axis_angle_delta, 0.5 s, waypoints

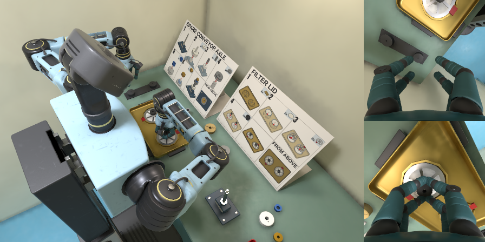R 319 144 32, 0 0 -100, -67 74 0, 0, tips 21 -1 128, 19 7 131, -19 5 129, -19 -1 127. L 308 441 140, 0 0 -100, -91 -42 0, 40, tips 18 28 131, 19 -28 131, -19 -28 131, -19 28 131. Base. Camera -19 -445 967, 36 51 -78, 82 -58 0

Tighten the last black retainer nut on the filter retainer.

right position: -0.1 0.1 0.0; rotation: -0.01 0.01 -1.00 23.4; thumb: -0.3 2.3 -1.6; index: 0.0 -3.9 -3.4; middle: 0.0 -3.4 -3.0; ring: 0.0 3.1 -2.7
left position: 0.0 0.1 -0.1; gripper: 4.0; thumb: 0.0 0.0 0.0; index: 0.0 0.0 0.0; middle: 0.0 0.0 0.0; ring: 0.0 0.0 0.0
base: 0.0 0.0 0.0
